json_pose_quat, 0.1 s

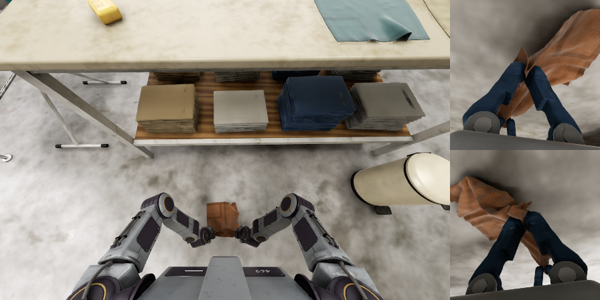R 94 -78 133, 0 24 -97, -100 -1 0, 3. L 92 77 131, 1 -23 -97, 100 2 0, 2. Base. Head 0 69. Camera 216 0 1065, 36 0 -93, 0 -100 0
{"right": {"position": [0.094, -0.078, 0.133], "rotation": [0.086, -0.706, 0.698, 0.086], "gripper": 0.003}, "left": {"position": [0.092, 0.077, 0.131], "rotation": [0.084, 0.696, 0.708, -0.082], "gripper": 0.002}, "base": [0.000, 0.000, 0.000], "head": [0.002, 1.200]}

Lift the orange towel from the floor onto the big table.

{"right": {"position": [0.094, -0.078, 0.165], "gripper": 0.006}, "left": {"position": [0.092, 0.077, 0.163], "gripper": 0.000}}
